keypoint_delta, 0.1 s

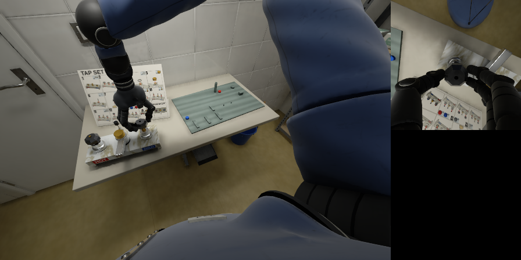R -243 433 408, -2 100 -2, -76 -3 -65, 45, tips 0 -34 176, 15 33 178, -15 33 178. Base. Camera 590, 0 77 64, 100 0 0

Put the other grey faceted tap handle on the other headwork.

R501506499488500491511501510t500514496i500489498m500489498
